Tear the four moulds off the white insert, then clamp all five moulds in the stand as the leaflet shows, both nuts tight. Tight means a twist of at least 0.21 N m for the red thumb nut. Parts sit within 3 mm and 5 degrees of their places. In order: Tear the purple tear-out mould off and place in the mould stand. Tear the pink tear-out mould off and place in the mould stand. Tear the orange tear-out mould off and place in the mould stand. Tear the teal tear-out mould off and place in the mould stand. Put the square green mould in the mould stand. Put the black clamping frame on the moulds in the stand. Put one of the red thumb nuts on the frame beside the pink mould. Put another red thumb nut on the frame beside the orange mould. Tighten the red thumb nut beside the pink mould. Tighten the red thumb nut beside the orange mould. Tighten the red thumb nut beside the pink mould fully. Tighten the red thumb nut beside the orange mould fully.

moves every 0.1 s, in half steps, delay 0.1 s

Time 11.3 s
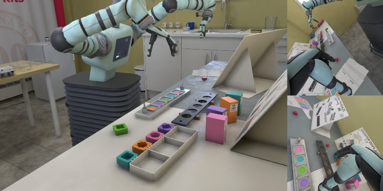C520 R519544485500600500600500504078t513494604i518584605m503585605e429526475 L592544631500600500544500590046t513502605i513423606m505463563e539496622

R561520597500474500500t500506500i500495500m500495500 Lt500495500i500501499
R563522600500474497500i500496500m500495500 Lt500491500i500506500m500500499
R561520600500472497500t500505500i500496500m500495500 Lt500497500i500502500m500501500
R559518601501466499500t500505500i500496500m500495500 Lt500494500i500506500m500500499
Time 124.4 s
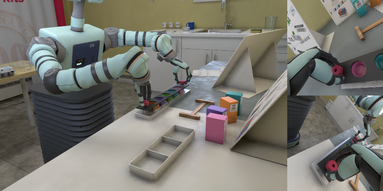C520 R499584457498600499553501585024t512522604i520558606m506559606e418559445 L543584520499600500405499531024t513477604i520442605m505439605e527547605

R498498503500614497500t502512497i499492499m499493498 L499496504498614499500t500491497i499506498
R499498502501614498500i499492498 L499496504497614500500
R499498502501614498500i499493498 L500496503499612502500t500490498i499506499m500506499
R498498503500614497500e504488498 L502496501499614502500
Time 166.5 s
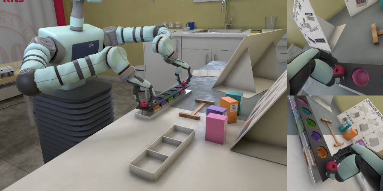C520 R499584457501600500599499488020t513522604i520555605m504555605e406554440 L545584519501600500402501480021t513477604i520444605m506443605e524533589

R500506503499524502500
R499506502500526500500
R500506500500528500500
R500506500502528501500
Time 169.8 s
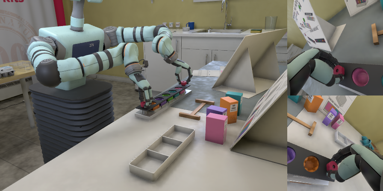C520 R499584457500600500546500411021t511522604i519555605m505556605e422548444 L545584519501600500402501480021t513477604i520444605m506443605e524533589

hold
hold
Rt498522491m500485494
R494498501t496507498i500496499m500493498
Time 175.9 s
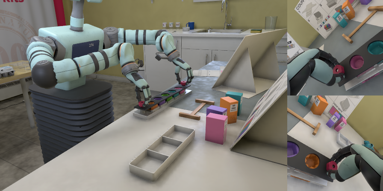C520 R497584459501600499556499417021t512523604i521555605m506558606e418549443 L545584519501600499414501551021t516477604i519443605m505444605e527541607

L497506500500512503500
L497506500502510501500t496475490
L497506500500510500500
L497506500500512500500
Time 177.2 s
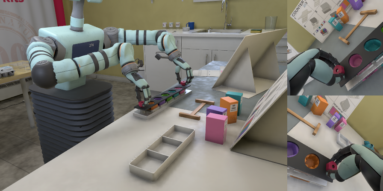C520 R497584459501600500557499418021t513523604i520556605m505557605e418549443 L545584519501600499421501562021t515477604i520443605m505444605e527542609

L500504500500526503500
L500504500499524502500
L502504501500516500500t492475489i499512496
hold
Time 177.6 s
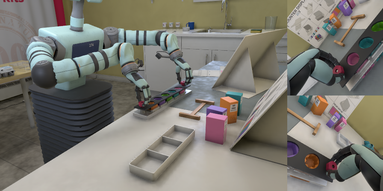C520 R497584459501600500557499418021t512523604i520556605m505557605e418549443 L545584519500600499432500573021t515477604i520444605m505443605e527543611

hold
R499502502500508500500
R497506500502516501500
R497506500502520501500
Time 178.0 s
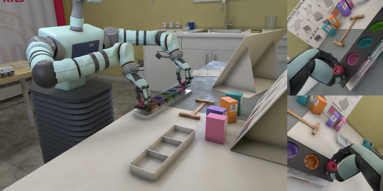C520 R497584459501600500552500415021t512523604i520556605m505557605e419548443 L545584519500600500432500573020t515477604i520445604m505443605e527543611

R497504500499520502500
R497504500499520502500
R500498500500500500500 L500498500500500500500
Lt491474490i498511497
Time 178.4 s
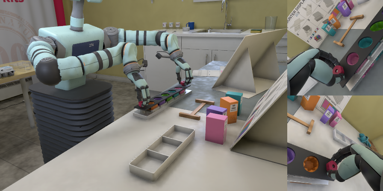C520 R497584459500600500545500411021t510523604i520555605m505557605e421547444 L545584519499600499432500573020t515477604i520445604m505443605e527543611

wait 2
Rt510528489i498486496
Rt510526490i498487496 Lt493475490i499510497
Rt505513497i499494499m500493498 Lt496488497i499505499m500505499
R499498502t499500500i499500500m500500501 L500498503t500501500i500499500m500501500
Rt500499500i500501500m500501500 Lm500499500
R499498502t500499500i500502500m500502500 L499498502t499502500i500499500m500498500
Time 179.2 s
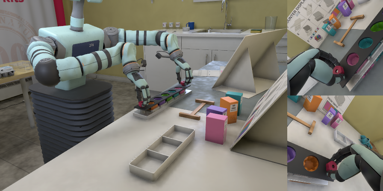C520 R497584459501600500547500412023t510521604i520556605m505558606e420547444 L545584519499600500432500573023t516478605i520443605m505443606e527543611

Rt501499499i500503499m500502499 Lt498501500i500498500m500497500
Rt501497500i500504500m500503500 Lt498503500i500497500m500496500
Rt502490500i500509500m500508500 Lt498510499i500490500m500491499
Rt502490500m500508500 Lt497511499
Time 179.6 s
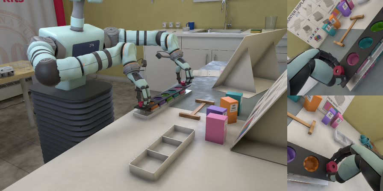C520 R497584459500600500546500411031t511518604i520561605m505562605e420547444 L545584519499600500432500573031t515483605i520440605m505438605e527543612

R496478499t502493500i500506500m500506500 L499482502t498507500m500494500
R491444499500498500500 L499456502
R478426497500482500500 L495434514500506500500
R461426492500454500500 L490424537500518500500t500499500
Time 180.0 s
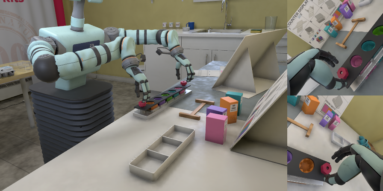C520 R495574458501600500551499414044t512511604i520567605m505568605e418542442 L545576520499600500433500575045t513490604i520433605m505432605e527538613

R449432486500438500500 L486422554500526500500
R446432483500436500500 L484426560500528500500
R452440485502442501500e433500484 L488436555500524500500
R461454489502454501500 L493452541502518501500
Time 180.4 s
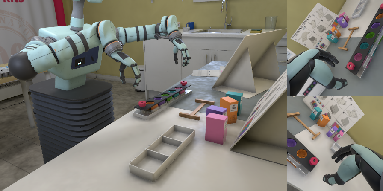C520 R484560455501600500584499446044t512511604i520567605m505568605e400540437 L542560532500600499449501586044t513489604i520433605m505432605e525531626

R476472493500472500500 L496470527502512501500
R490486497500488500500 L499486512
hold
L499498502
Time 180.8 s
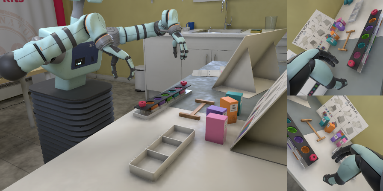C520 R481557454501600500591499458044t512511604i520567605m505568605e395539436 L542557535500600500454500589044t513489604i520433605m505432605e524529629

hold
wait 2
R497500500
hold
hold
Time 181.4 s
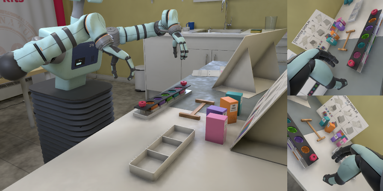C520 R481557454501600500591499458044t512511604i520567605m505568605e395540436 L542557535500600500454500589044t513489604i520433605m505432605e524529629

hold
hold
hold
hold
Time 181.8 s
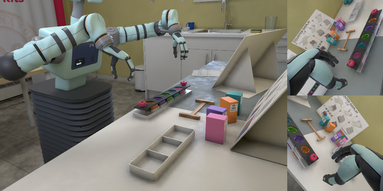C520 R481557454501600500591499458044t512511604i520567605m505568605e395540436 L542557535500600500454500589044t513489604i520433605m505432605e524529629

hold
hold
hold
hold
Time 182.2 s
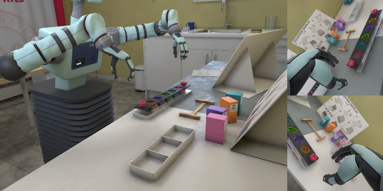C520 R481557454501600500591499458044t512511604i520567605m505568605e395540436 L542557535500600500454500589044t513489604i520433605m505432605e524529629

done
